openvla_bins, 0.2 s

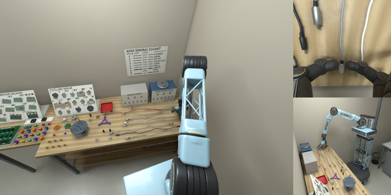R 336 200 1272, 7 65 75, -16 -74 66, 17, tips 0 -22 158, 30 125 157, 0 19 160, -30 124 157. Base. Camera 1075, 0 -70 -71

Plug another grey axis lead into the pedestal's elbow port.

130 134 136 128 129 129 29 128 128 128 128 128 128 128 128 128 128 128 128 128 128 128
